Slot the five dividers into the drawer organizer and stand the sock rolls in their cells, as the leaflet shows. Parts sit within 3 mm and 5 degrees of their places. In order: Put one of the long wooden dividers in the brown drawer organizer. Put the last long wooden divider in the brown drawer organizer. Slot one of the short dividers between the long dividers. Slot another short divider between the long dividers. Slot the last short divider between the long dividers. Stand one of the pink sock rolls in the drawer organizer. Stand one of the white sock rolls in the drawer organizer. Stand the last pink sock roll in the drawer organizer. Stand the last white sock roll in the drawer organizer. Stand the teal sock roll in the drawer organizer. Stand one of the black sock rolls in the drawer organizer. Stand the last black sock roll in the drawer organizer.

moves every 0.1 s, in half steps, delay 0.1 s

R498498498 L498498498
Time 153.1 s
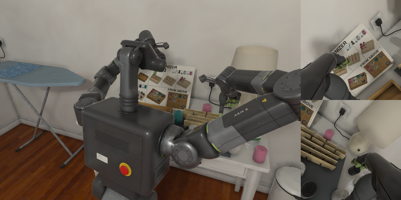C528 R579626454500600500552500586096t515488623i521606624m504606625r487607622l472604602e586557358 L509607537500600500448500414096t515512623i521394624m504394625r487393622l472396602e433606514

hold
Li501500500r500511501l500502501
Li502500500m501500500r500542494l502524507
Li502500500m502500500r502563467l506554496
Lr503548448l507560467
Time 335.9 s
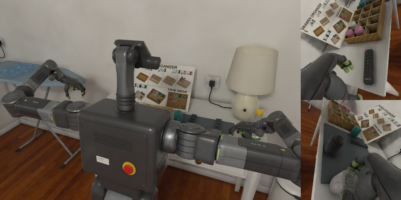C528 R598667446484598509438483577045t515516624i524576625m506575625r490540563l479539557e604610352 L380642529500600500405500469061t515491625i524415626m506415626r490460566l479461560e347609451

Rr500500497l500501498
Rr500500497l500500498
hold
Rt500512499r500501497l500501498
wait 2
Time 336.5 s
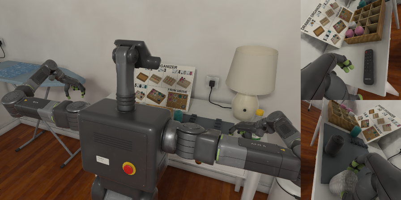C528 R598667446484598509438483577045t515515624i524576625m506575625r490540558l479540553e604610352 L380642529500600500405500469061t515491625i524415626m506415626r490460566l479461560e347609451

R502480496r500501499l500501499
R501460494
R495434494498502498500
R484418498498506498500r499501499
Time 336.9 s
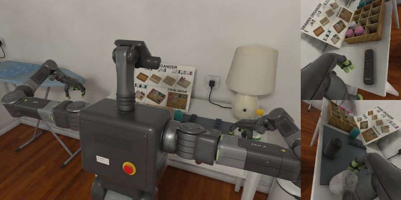C528 R598661445484598509438483577045t515515624i524576625m506575625r490541557l478542551e603609351 L380642529500600500405500469061t515491625i524415626m506415626r490460566l479461560e347609451

R470422505498508496500
R459438514496508496500
R449458528496508496500
R438470539498508496500
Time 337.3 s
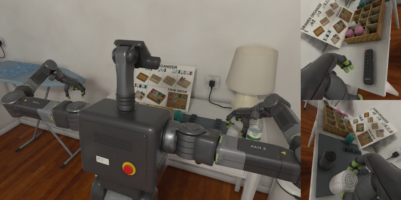C528 R591646447488599507443487581045t515515624i524576625m506575625r490542556l478542551e603608349 L380642529500600500405501469061t515491625i524415626m506415626r490460566l479461560e347609451

R425480546498508496500
R417486551498508496500
R417490549498508496500
R419494549498508496500e518502572
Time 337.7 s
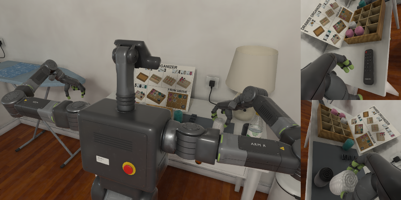C528 R575643457491599506447491584045t515515624i524576625m506575625r490542556l478542551e606610358 L380642529500600500405500469061t515491625i524415626m506415626r490460566l479461560e347609451

R425496546498508498500
R426498544498506498500
R426500544498506498500t502512499r500501500
R427496548500506498500e504498592
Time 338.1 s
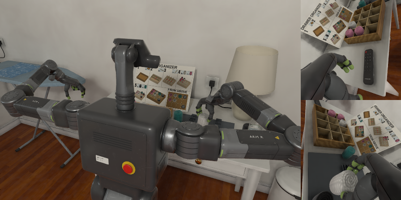C528 R558643467494600504451494587045t515515624i524576625m506575625r490542556l478542551e609611374 L380642529500600500405500470061t515491625i524415626m506415626r490460566l479461560e346608451

R429498548500504498500
R431498548498504498500
R429498548498506498500
R429500546500506498500
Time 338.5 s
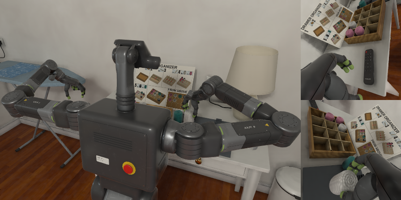C528 R543642477496600502454496589045t516515625i524576625m506575625r490543556l478542551e609611395 L380642530500600500405501469061t515491625i524415626m506415626r490460566l479461560e347609451

R427500546500506498500
R427500546500506498500e462486597
R429500546498506498500
R429500546498504498500
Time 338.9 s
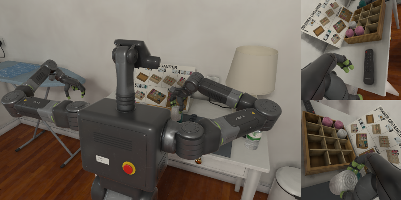C528 R527643488498600501458498591045t516515625i524576625m506575625r490543556l478542551e603610416 L380642530500600500405500469061t515491625i524415626m506415626r490460566l479461560e347609451

R428500544500504496500
R428500544500504496500
R426500544500504498500
R426500544
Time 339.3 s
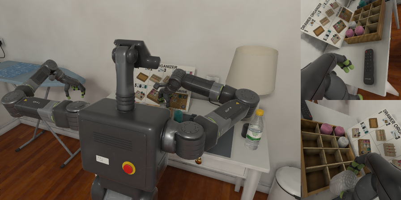C528 R512643498500600499461501592045t516515625i524576625m506575625r490543556l478542551e591608435 L380642530500600500405500469061t515491625i524415626m506415626r490460566l479461560e347609451

R426500544e434490561
R424500544t500512498
R426500544
R428504544
